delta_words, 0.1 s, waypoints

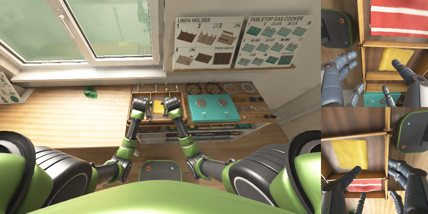R 27 733 420, -15 99 5, 2 5 -100, 61, tips 0 -39 145, 12 39 147, -12 38 146. L -86 733 415, 14 99 5, 0 -5 100, 80, tips 0 49 145, 12 -48 147, -12 -48 147. Base. Head 0 58. Camera 1651, -1 85 53, 100 1 0

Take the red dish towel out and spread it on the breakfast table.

R left 5 tipaway 0 close 1t500499500i500501500m500500500 L left 5 down 1 tipnear 1 close 1t500500500i500500500m500500500 B501547503 E501500
